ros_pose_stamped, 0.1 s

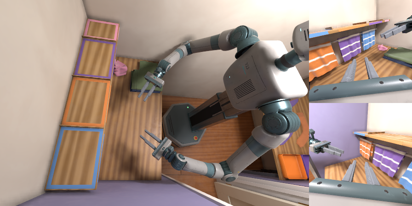R 630 -65 315, 65 71 -29, 71 -70 -13, 34. L 647 164 275, 61 -73 -30, -77 -64 1, 34. Base. Camera 768 280 1202, -22 -31 -92, -97 17 17
right_pose: {position: {x: 0.6304, y: -0.0648, z: 0.3152}, orientation: {x: -0.754, y: -0.273, z: -0.529, w: 0.277}}
right_gripper: {position: 0.0336}
left_pose: {position: {x: 0.6474, y: 0.1641, z: 0.2749}, orientation: {x: 0.732, y: -0.340, z: 0.533, w: 0.251}}
left_gripper: {position: 0.0336}
base: {forward: 0.0000, left: 0.0000, turn_left: 0.000}

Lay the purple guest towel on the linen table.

right_pose: {position: {x: 0.6303, y: -0.0711, z: 0.3120}, orientation: {x: -0.756, y: -0.256, z: -0.529, w: 0.286}}
left_pose: {position: {x: 0.6493, y: 0.1591, z: 0.2744}, orientation: {x: 0.733, y: -0.342, z: 0.532, w: 0.250}}
base: {forward: 0.0002, left: 0.0000, turn_left: 0.001}
